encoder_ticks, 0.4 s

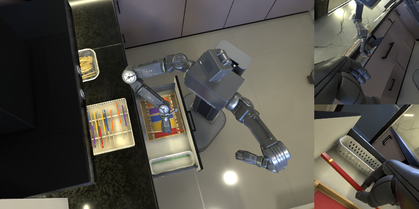R joints 70 47 -122 129 -1 -44 76, 344 -61 110, 8 9 -99, 67 74 12, 0, tips 17 31 105, 16 46 105, 4 29 64, -7 28 54, -17 30 50. L joints -43 133 -56 115 -137 -72 172, 199 388 223, 9 -33 -94, -24 91 -34, 36, tips 13 -15 105, 18 -63 105, 3 -64 106, -10 -64 102, -23 -66 92. Torso joints 704. Base. Camera 696 162 1847, -24 -22 -94, -64 77 -1
2843,2583,664,3519,2040,1542,2918,0,17,31,105,16,46,105,4,29,64,-7,28,54,-17,30,50,1562,3565,1414,3354,487,1229,4006,36,13,-15,105,18,-63,105,3,-64,106,-10,-64,102,-23,-66,92,704,0,0,2048

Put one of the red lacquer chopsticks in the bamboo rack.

2761,2590,659,3410,1905,1670,2937,0,18,39,102,17,39,102,4,29,64,-7,28,55,-16,29,50,1563,3566,1414,3354,487,1229,4007,36,13,-14,104,18,-63,105,3,-64,106,-10,-64,102,-23,-67,91,704,0,0,2048
